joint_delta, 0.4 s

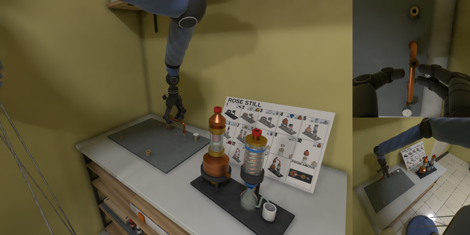R joints 76 16 -109 68 -60 -4 146, 858 -47 81, 3 5 -100, 100 -5 3, 26, tips 0 -25 159, 15 24 160, -15 23 160. Torso joints 928. Base. Camera 102 -747 535, 68 62 -38, 65 -75 -5

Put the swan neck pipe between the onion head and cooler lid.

R500499500496500502498494t500506498i500497499m500497499 B500500500
